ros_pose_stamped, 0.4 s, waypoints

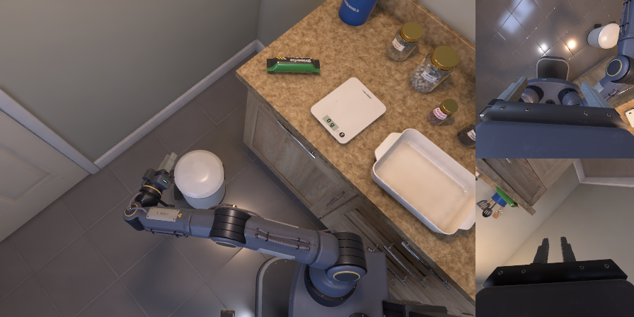R 596 -497 894, -29 -93 -23, 65 -2 -76, 24. L 378 -5 1222, 0 0 -100, 0 -100 0, 110. Camera 375 -140 1968, 0 -32 -95, -100 -5 2
right_pose: {position: {x: 0.5957, y: -0.4968, z: 0.8942}, orientation: {x: 0.372, y: 0.692, z: -0.608, w: 0.115}}
right_gripper: {position: 0.0237}
left_pose: {position: {x: 0.3776, y: -0.0049, z: 1.2223}, orientation: {x: -1.000, y: 0.000, z: 0.001, w: 0.001}}
left_gripper: {position: 0.1100}

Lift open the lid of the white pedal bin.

right_pose: {position: {x: 0.6454, y: -0.4960, z: 0.8506}, orientation: {x: 0.153, y: 0.726, z: -0.662, w: 0.102}}
left_pose: {position: {x: 0.3777, y: -0.0049, z: 1.2223}, orientation: {x: -1.000, y: 0.000, z: 0.000, w: 0.000}}
